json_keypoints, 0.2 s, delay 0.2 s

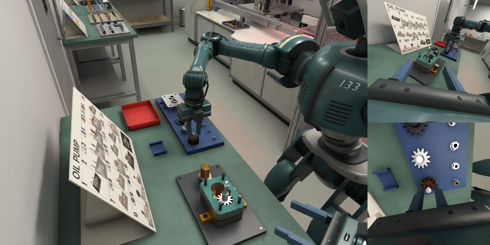R 425 -231 68, 1 0 -100, -100 2 -1, 26. L 395 219 138, 45 -88 -13, -89 -45 -1, 75. Base. Camera 725 446 631, -29 -76 -57, -93 37 -2
{"right": {"points": [424.3, -231.5, 187.7, 448.3, -231.9, 67.8, 402.0, -231.0, 67.5]}, "left": {"points": [341.1, 325.4, 153.9, 352.7, 197.9, 137.5, 437.4, 240.9, 138.0]}, "base": [0.0, 0.0, 0.000]}

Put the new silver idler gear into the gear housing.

{"right": {"points": [424.5, -271.0, 230.4, 448.6, -271.4, 110.6, 402.2, -270.5, 110.2]}, "left": {"points": [340.6, 325.5, 153.8, 352.3, 198.0, 137.5, 436.9, 241.2, 137.9]}, "base": [0.1, 0.0, 0.000]}
